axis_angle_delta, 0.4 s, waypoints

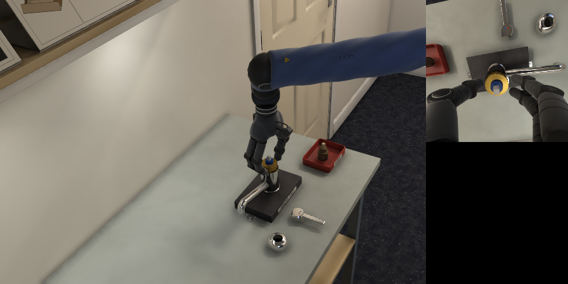R 832 -251 994, -1 0 -100, -13 99 0, 54, tips 0 -40 177, 15 37 178, -15 37 178. Camera -25 416 1896, 70 -39 -60, -56 -82 -10

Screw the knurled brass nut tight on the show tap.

position: -0.1 -0.1 0.1; rotation: 0.00 -0.01 1.00 46.7; gripper: 5.5; thumb: 0.0 0.0 0.0; index: 0.0 0.0 0.0; middle: 0.0 0.0 0.0
